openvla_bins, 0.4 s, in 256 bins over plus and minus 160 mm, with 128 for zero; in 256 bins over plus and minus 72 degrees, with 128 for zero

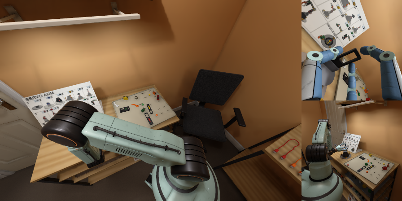R -392 132 681, -42 -67 61, 77 -62 -15, 44, tips 0 -30 147, 25 15 146, -26 15 147. Base. Head -48 48. Camera 1553, 0 -67 -74

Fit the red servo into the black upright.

131 132 124 128 128 128 80 128 128 128 128 128 128 128 128 128 128 128 128 128 128
